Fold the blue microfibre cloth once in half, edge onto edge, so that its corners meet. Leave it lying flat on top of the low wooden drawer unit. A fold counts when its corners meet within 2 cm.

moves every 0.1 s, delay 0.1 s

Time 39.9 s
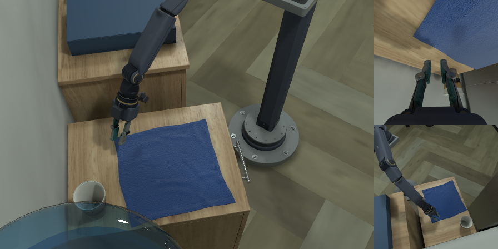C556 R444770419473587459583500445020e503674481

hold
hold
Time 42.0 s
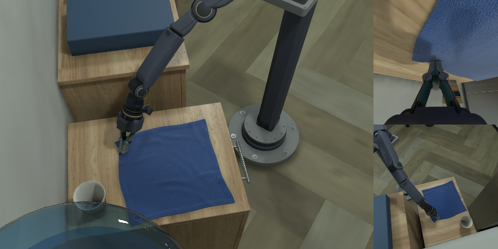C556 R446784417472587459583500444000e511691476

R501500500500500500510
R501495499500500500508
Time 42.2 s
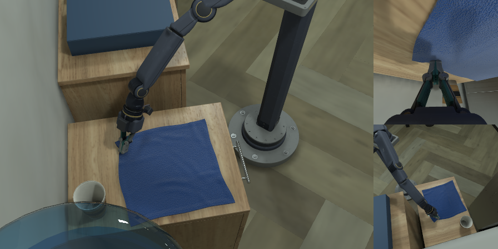C556 R447784417472587459583500444000e511691476

R502491498500500500518
R503492498
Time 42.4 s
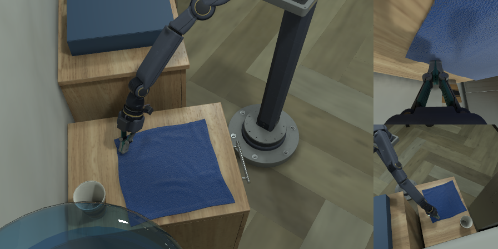C556 R447783417472587459583500444000e510689477

R504494498500500500529
R505495497
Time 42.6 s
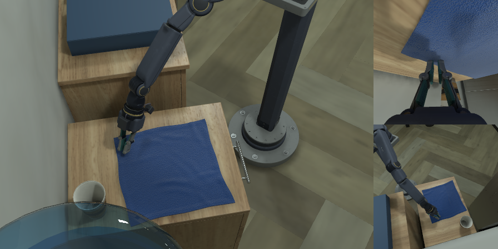C556 R448781416472587459583500444009e508686478

R505496496
hold
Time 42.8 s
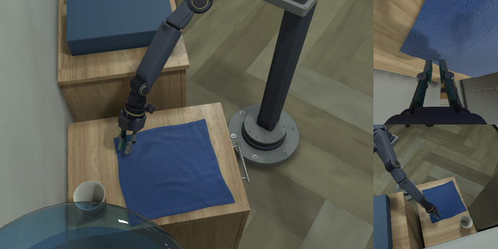C556 R449780416472587459583500444019e507683478

hold
R500499500
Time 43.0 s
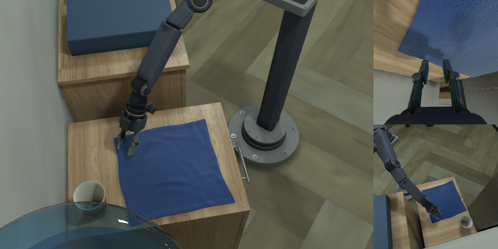C556 R449780415472587459583500444030e507682477

hold
R500500500
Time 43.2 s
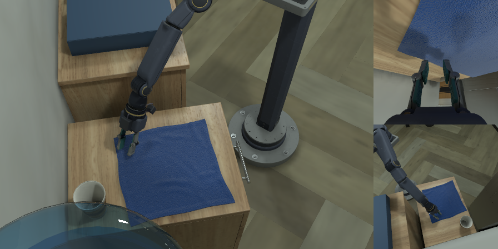C556 R449780415472587459583500444030e507682477

hold
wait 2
R497500505500508499500
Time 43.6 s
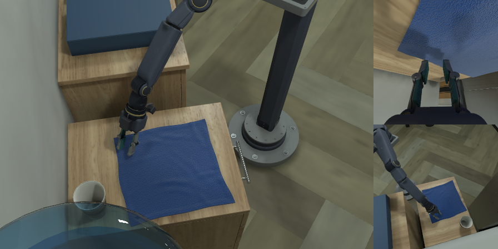C556 R449780415472587459583500444030e507682477

R494500510501516498497
R493499512502518498500
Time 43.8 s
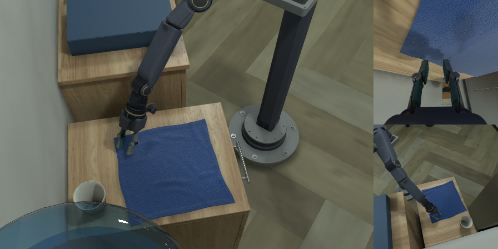C556 R449780417470587461578499438030e507681477

R493499512502518498496
R492499512502519498500
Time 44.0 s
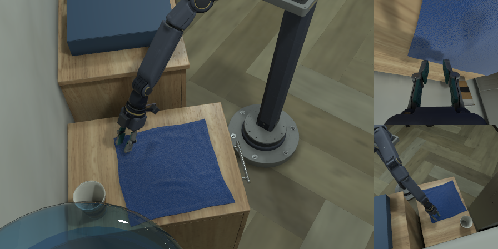C556 R447780419467588466571499430030e507678473

R493500512502519497500
R493499512502518498500
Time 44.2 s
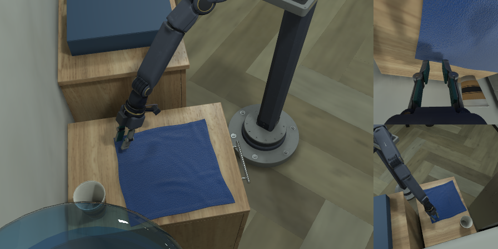C556 R445780422464589473558499418026e508676470

R493499512502518498500
R494501511502518498500e505506494
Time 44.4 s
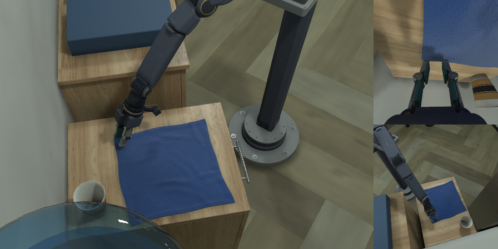C556 R444779425462590479546499411026e509676467

R495504509502517498500
R496511506501511499497
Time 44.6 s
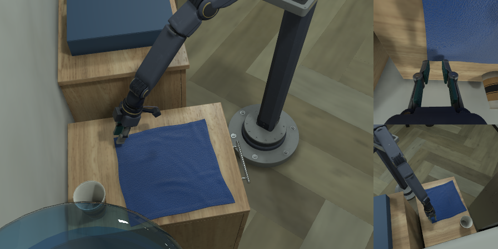C556 R443780427461591486533500406026e510677466

R498517504500504500490
R500513502500501500500
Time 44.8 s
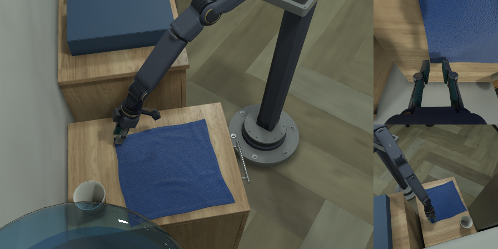C556 R442783428461591489527500404026e512682466

R500505499500500500483
R501502498
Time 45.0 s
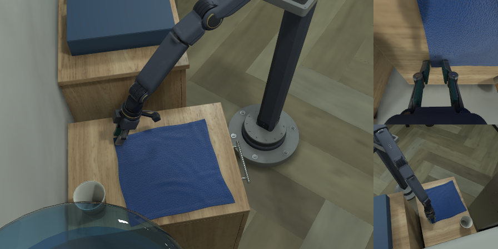C556 R442784428461591489527500404026e514686467

R501502498500500500490
R502502498501500500490
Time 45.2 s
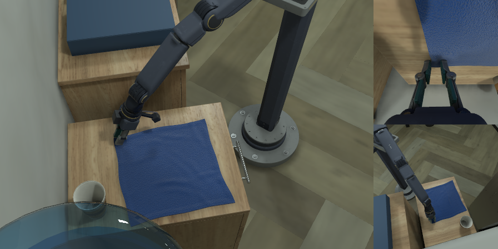C556 R442784427461591489527499404017e514687466

R502502498501500500494
R502502498
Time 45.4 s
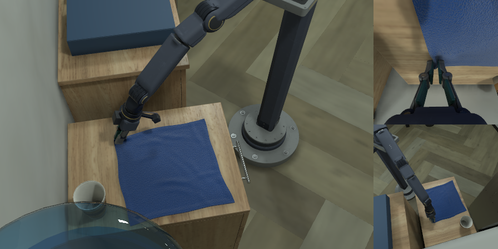C556 R442784427461591489526500404009e515688466

R502502497500499500495
hold
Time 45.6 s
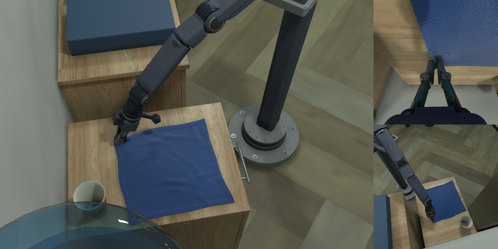C556 R442784426461591489526500404004e515689466

hold
hold
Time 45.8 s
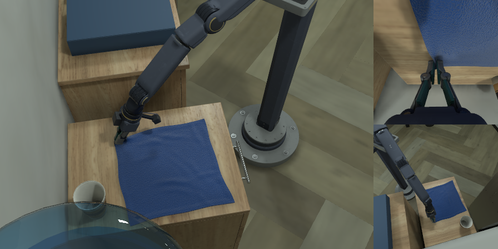C556 R442784426461591489527500404004e515689466

hold
R501502500500500500490
hold
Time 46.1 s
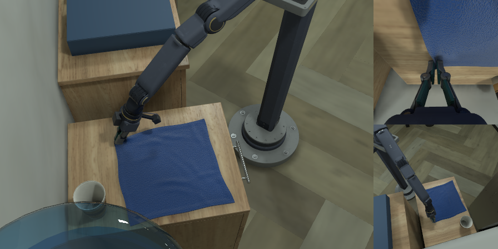C556 R442784426461591489527500404004e515689466

hold
R504494500499497501500
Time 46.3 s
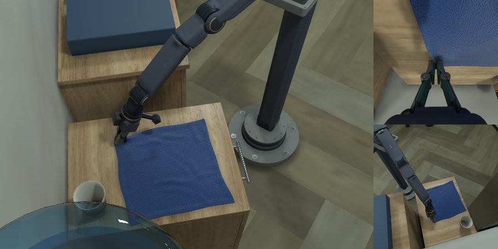C556 R442784426461591489527500404003e515689466

R507486501498494503500
R508481503498494503500
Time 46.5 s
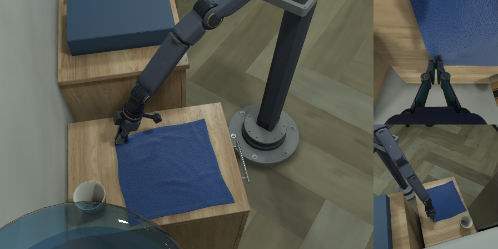C556 R443783426459590487530499404003e514685465

R510480504497493503500
R517475506496490505500
